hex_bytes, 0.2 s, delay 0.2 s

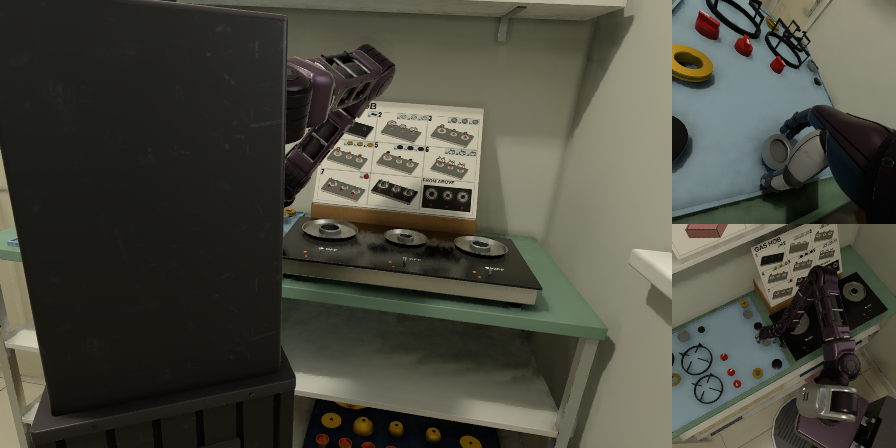R -158 388 992, 0 100 0, -72 0 70, 59, tips 13 3 104, 20 75 105, 5 74 106, -8 34 55, -18 33 50. Base. Camera 417, 2 33 94, 100 -6 0

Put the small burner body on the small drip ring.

8008008007FF8027F24B27FF8278008007EA8008007DF800800800800800800800800800800
